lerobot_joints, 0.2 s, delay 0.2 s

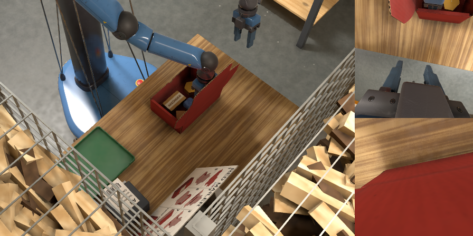R joints -29 33 44 0 -78 30, 548 39 800, 0 0 -100, -2 -100 0, 43. L joints 9 17 100 13 -106 -97, 559 242 970, 20 -18 -96, -98 2 -21, 50. Torso joints 747. Base. Camera 1129 -846 2503, -30 38 -87, 74 67 4
{"right_j1.pos": -28.6, "right_j2.pos": 33.3, "right_j3.pos": 44.4, "right_j4.pos": -0.2, "right_j5.pos": -77.5, "right_j6.pos": 30.0, "right_grip.pos": 46, "left_j1.pos": 8.8, "left_j2.pos": 16.7, "left_j3.pos": 100.3, "left_j4.pos": 12.6, "left_j5.pos": -106.4, "left_j6.pos": -96.6, "left_grip.pos": 53, "t1.pos": 746.6, "forward.pos": 0.0, "left.pos": 0.0, "turn_left.pos": 0.0}

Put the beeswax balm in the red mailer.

{"right_j1.pos": -28.6, "right_j2.pos": 33.4, "right_j3.pos": 44.2, "right_j4.pos": -0.2, "right_j5.pos": -77.4, "right_j6.pos": 30.0, "right_grip.pos": 62, "left_j1.pos": 8.8, "left_j2.pos": 16.7, "left_j3.pos": 100.3, "left_j4.pos": 12.7, "left_j5.pos": -106.4, "left_j6.pos": -96.6, "left_grip.pos": 53, "t1.pos": 746.6, "forward.pos": 0.2, "left.pos": -0.1, "turn_left.pos": 0.0}
